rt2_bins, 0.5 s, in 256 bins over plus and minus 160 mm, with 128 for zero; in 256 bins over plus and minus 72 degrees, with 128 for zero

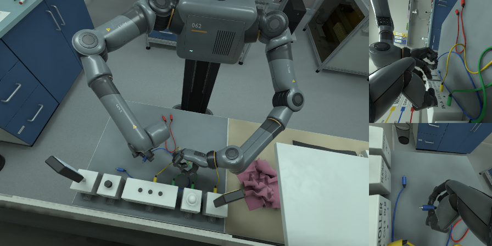R 540 -212 49, 37 15 -92, -62 -69 -36, 0, tips 15 34 107, 25 55 109, 6 45 64, -14 43 56. L 586 -72 98, 48 -53 -70, 52 81 -26, 11, tips 17 -27 107, 26 -66 109, 6 -44 75, -13 -40 66. Base. Camera 782 -77 793, -51 1 -86, -10 99 7

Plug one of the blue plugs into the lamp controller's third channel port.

0 131 142 113 135 126 150 254 128 127 130 128 130 130 128 128 127 128 128 128 128 128 129 128 128 128 224 128 128 128 128 128 128 128 128 128 128 128 128 128 128 128
